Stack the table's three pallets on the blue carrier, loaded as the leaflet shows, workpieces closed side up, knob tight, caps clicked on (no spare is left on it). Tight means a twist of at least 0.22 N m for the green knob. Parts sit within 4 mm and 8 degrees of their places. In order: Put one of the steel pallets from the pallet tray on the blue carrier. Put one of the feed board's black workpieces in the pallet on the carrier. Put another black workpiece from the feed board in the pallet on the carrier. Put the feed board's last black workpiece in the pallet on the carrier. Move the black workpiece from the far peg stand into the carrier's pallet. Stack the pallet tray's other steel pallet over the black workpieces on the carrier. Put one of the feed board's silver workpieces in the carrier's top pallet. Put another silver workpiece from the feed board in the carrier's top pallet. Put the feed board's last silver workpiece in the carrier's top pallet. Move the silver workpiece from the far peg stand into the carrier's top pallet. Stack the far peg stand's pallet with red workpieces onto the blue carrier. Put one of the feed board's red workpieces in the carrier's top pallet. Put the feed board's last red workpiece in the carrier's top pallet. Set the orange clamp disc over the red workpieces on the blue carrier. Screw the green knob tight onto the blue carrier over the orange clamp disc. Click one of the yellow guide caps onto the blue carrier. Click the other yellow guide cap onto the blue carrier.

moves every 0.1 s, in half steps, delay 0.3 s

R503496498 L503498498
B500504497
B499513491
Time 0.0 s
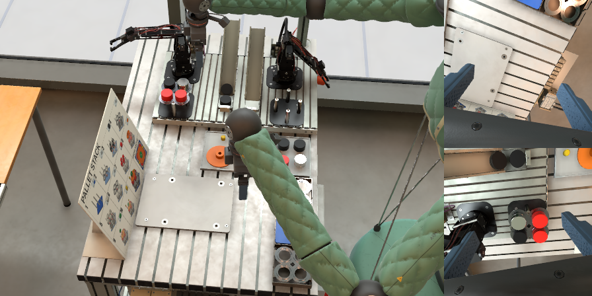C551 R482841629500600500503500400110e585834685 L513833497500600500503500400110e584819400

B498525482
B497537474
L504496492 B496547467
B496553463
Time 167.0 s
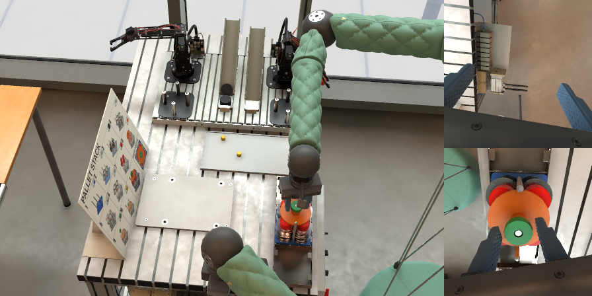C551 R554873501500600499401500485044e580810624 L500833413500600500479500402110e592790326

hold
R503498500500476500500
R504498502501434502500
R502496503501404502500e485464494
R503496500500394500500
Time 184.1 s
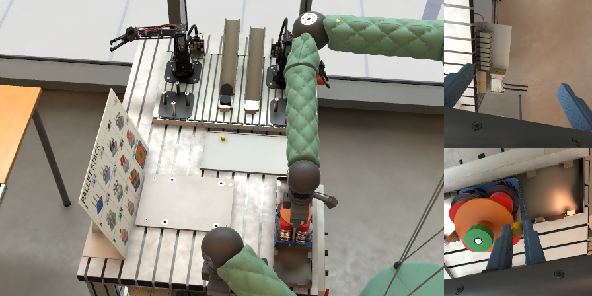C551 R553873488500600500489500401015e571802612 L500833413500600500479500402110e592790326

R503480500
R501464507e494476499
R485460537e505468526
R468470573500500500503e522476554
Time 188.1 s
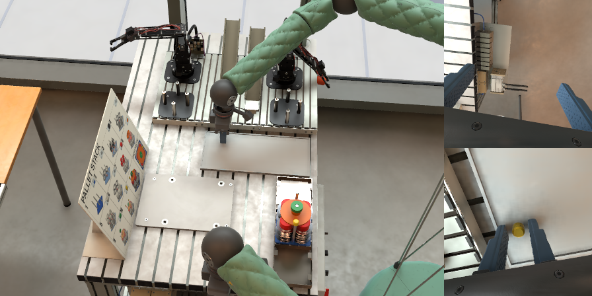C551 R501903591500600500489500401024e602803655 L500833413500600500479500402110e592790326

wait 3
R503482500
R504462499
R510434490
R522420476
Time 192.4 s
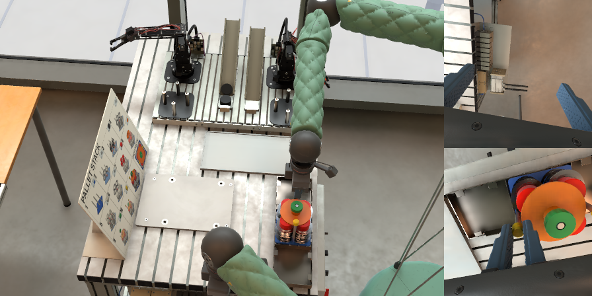C551 R556874513500600500489500401015e583799635 L500833413500600500479500402110e592790326

R502494503
hold
hold
hold
hold
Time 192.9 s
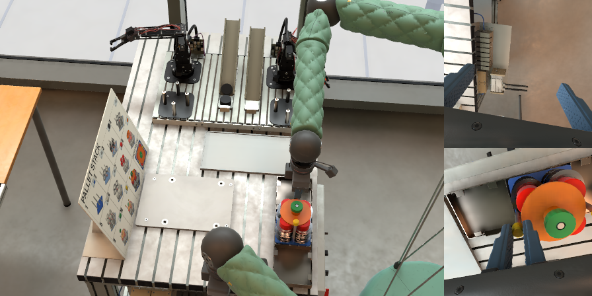C551 R556874513500600500489500401015e583799635 L500833413500600500479500402110e592790326

R502496503500500500515
R502496503500500500510
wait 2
R503496500
R503486500
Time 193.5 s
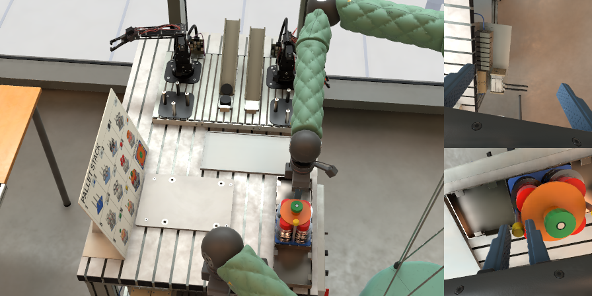C551 R556873513500600500489500401025e584799635 L500833413500600500479500402110e592790326

R505470504
R515452519
R530440538500500500535
R544438557e534466550
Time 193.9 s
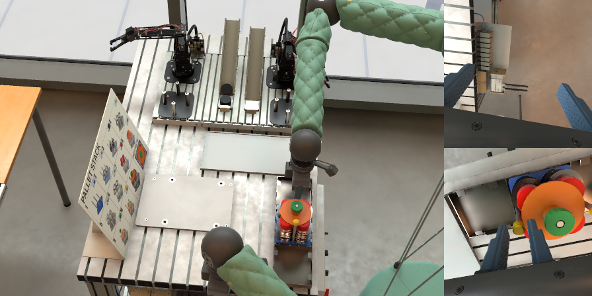C551 R556871513500600500489500401025e583797635 L500833413500600500479500402110e592790326

R552446566e543464558
R550454567
R543462558
R533472543
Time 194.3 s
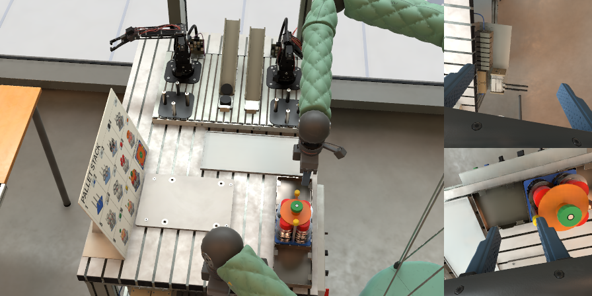C551 R562860522500600500489500401058e588792643 L500833413500600500479500402110e592790326

R520482525
R509492511
R504496505
hold
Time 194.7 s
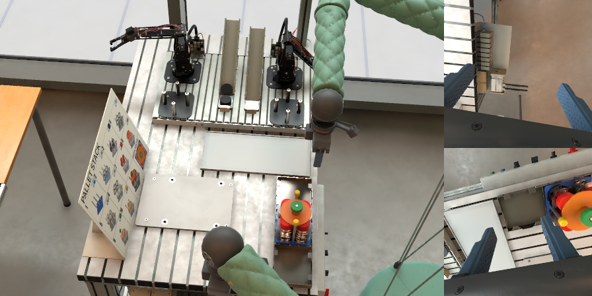C551 R570853533500600500489500401060e599786655 L501833413500600500479500402110e592790326

hold
R504498502
hold
hold
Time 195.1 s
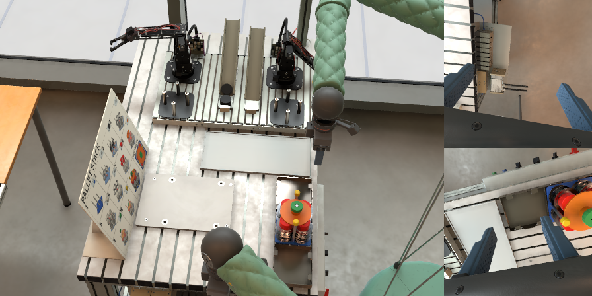C551 R570853533500600500489500401060e599786656 L500833413500600500479500402110e592790326

hold
hold
hold
hold
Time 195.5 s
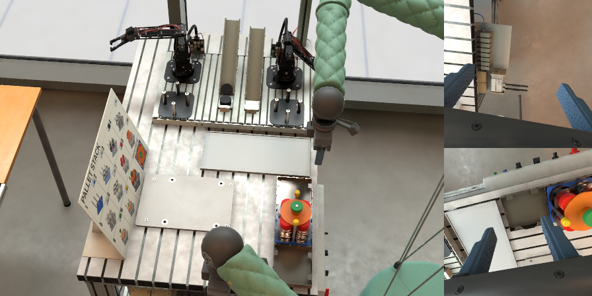C551 R570853533500600500489500401060e599786656 L500833413500600500479500402110e592790326

hold
hold
hold
hold
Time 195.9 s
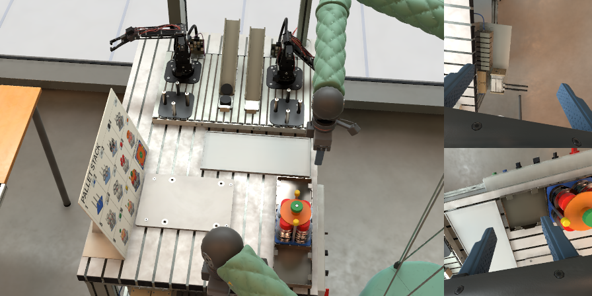C551 R570853533500600500489500401060e599786656 L500833413500600500479500402110e592790326

done
